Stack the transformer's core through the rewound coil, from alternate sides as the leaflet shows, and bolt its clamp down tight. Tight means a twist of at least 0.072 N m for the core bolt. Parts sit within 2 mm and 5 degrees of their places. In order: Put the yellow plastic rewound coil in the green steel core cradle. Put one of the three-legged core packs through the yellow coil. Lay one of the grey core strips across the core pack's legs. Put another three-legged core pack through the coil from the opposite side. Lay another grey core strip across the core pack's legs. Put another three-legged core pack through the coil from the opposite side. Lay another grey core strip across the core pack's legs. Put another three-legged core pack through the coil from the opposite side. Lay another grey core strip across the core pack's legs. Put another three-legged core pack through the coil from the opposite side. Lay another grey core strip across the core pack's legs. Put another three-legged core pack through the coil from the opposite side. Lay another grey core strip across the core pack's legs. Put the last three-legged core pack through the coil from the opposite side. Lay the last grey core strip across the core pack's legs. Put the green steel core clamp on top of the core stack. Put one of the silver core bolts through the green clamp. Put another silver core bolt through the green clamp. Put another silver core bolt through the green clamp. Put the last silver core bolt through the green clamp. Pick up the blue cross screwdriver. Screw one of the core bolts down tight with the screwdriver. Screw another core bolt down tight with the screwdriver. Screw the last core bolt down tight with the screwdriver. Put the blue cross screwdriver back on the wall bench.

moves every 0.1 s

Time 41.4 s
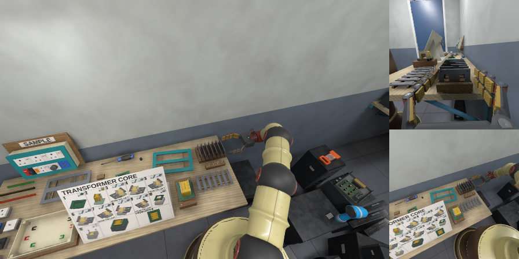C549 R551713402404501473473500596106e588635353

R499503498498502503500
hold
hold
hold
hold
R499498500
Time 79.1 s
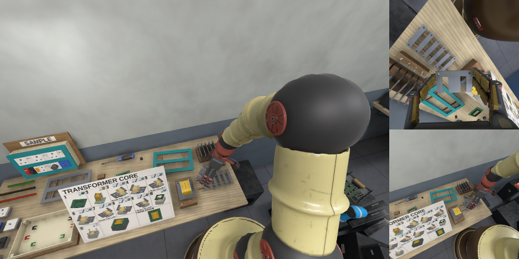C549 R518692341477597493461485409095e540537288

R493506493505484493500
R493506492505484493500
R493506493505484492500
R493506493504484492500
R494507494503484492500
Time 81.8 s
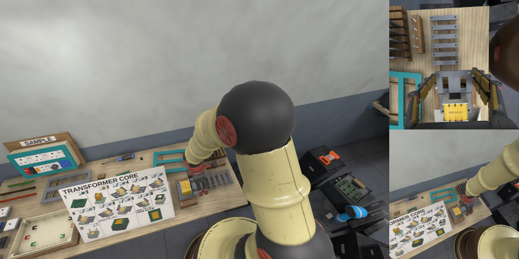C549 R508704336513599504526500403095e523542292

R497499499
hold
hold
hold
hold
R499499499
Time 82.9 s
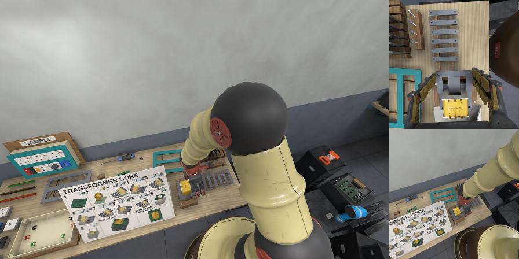C549 R505704335513599503526500403095e521542292

R493498497
R493499497499500502500
R493500497
R493500498
R493499498500500501500
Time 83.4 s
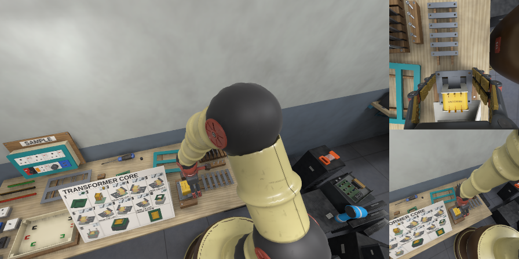C549 R500705334511599502526499403095e519543292

R493498497
R493498497500500502500
R493498497
R493498497
R494498497500500501500
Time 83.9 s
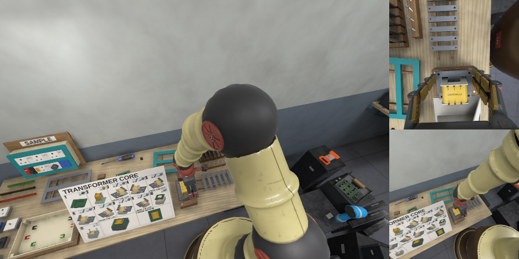C549 R496705332510600502526500403095e518543292

hold
R500498499
hold
hold
R500499499499500501500
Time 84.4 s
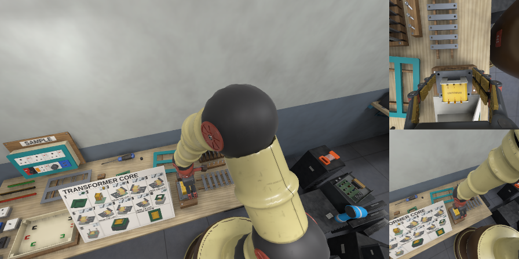C549 R496705332509600502526500403095e518543292

R500499499499500502500
R501500499499500503500
R501500499500500503500
R500499499500500503500
R499499499499500503500
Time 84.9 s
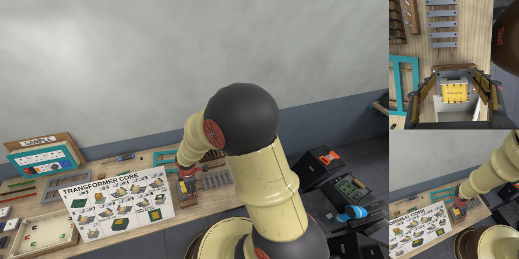C549 R495705332504600501526500403095e519543292

hold
hold
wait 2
R501498499500500500514
R501498499500500500510
hold
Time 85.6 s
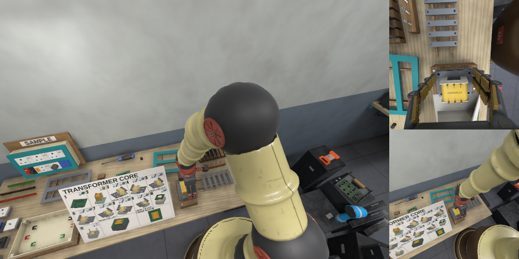C549 R495706332503600500526499403096e519543293

hold
hold
R502499499
hold
hold
hold
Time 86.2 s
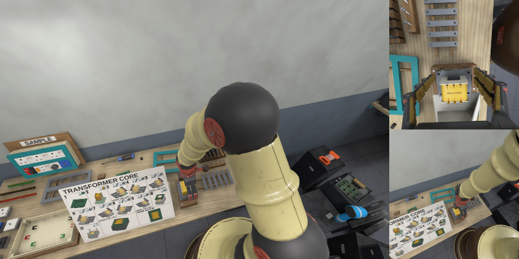C549 R495706332503600500526499403105e519543293

R503487500500500501500
R506476501500500503500
R511475503500500504500
R517483504499500504500
R522491508499500503500
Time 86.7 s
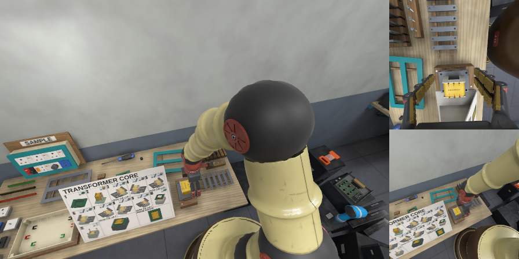C549 R499698333498600500526500403105e526539287

R525496512499500504500
R526501512499500504500
R525504514499500503500
R521509515499501503500e506506523
R517513515
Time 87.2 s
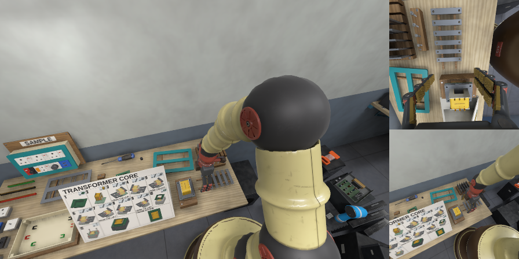C549 R511699340491600497525500403105e532540293

R513518512500501501500
R508522509
R505525504
R503526502501500500500
R502528500
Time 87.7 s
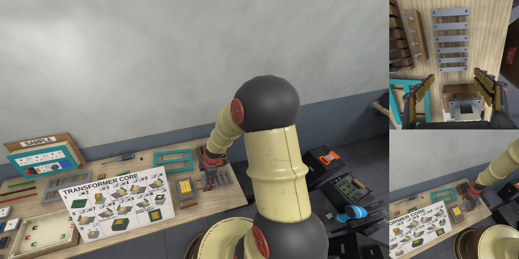C549 R515712345490599497525499403105e532548305

R502527500
R502517500
hold
hold
hold
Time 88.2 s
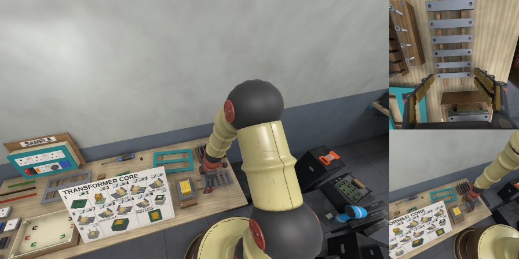C549 R515720345490599497525500403105e531553311

R501500499
R501502500
R502503500
R502502500
hold
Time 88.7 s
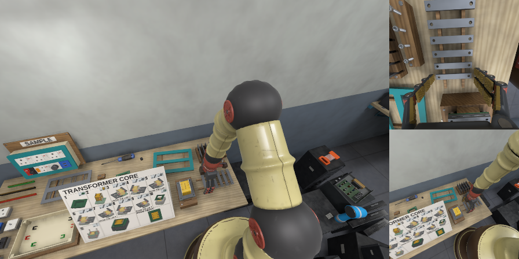C549 R515721345490599497525500403105e530554312

hold
R501498500500500500487
hold
hold
R501499499
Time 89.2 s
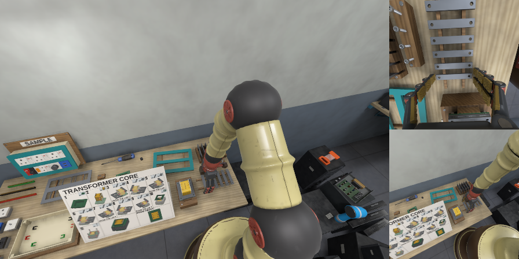C549 R515721345490599497525500403099e530554312

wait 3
R501499499500500500496
hold
hold
R500485499
R500471499
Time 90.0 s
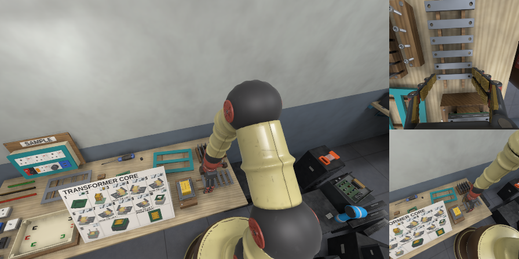C549 R515720345490599497525500403095e531553310

R498464497
R496467493
R493468491
R491468490499499501500
R490468488
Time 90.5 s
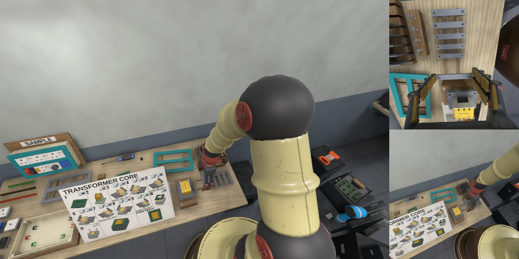C549 R512703342490599497525500403095e533542296

R490469487
R488472486500499500500
R485475487
R478483488
R471492489
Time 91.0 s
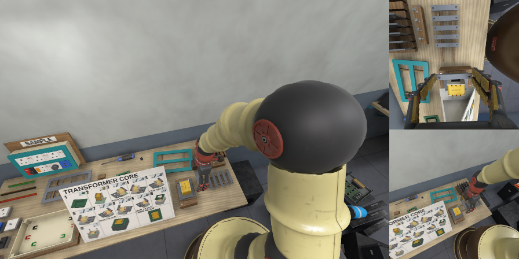C549 R504690336490600498526500403095e533535282

R468497489
R468498489
R468497489
R469498490
R474505491
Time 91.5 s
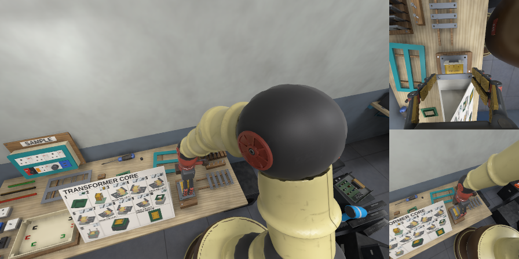C549 R487689330491600498526500403095e528536280

R480511493
R489510496
hold
hold
R502498498
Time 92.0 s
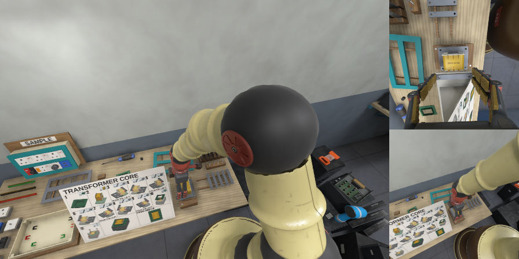C549 R482693328490599497526500403095e524537283

hold
hold
R501503500
R501507501
R501510501
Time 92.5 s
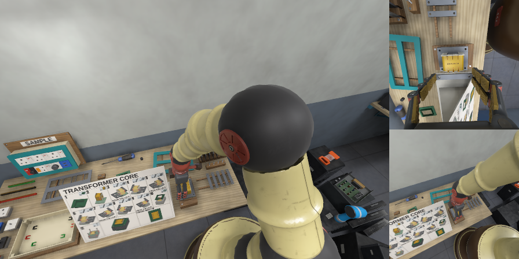C549 R482695329490599497526500403095e523538284

R500509501
R501508499
R502508499
R502508499
R501508500
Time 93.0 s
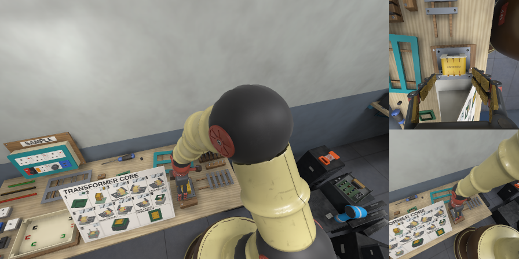C549 R482700329490599497526500403095e520541288

R501508500
R501507500
R501504499
hold
hold
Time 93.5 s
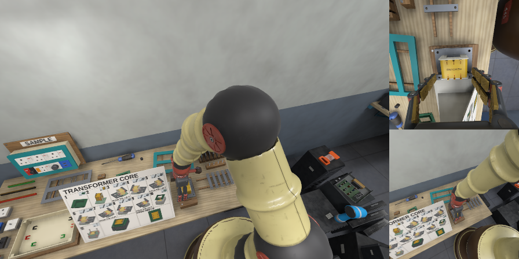C549 R482704329490599497526500403095e518543290

hold
R502500499499500500500
R502501499
R502502499
R502501499
